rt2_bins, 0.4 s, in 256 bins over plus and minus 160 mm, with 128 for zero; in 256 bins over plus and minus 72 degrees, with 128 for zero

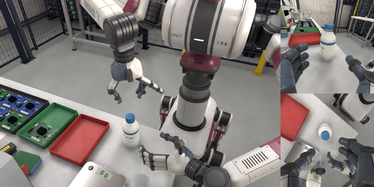R 481 -148 249, -4 4 -100, -65 75 6, 52, tips 0 -36 145, 23 34 146, 0 33 146, -23 103 129. L 521 -39 101, -34 -93 -17, -94 34 1, 84, tips 0 52 145, 23 -50 146, 0 -50 146, -23 -50 146. Camera 949 112 697, -70 -33 -63, -42 91 -1

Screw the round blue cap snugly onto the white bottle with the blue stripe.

1 128 128 128 128 128 128 150 128 128 128 128 128 128 128 128 128 128 128 128 128 128 128 128 128 128 84 128 128 128 128 128 128 128 128 128 128 128 128
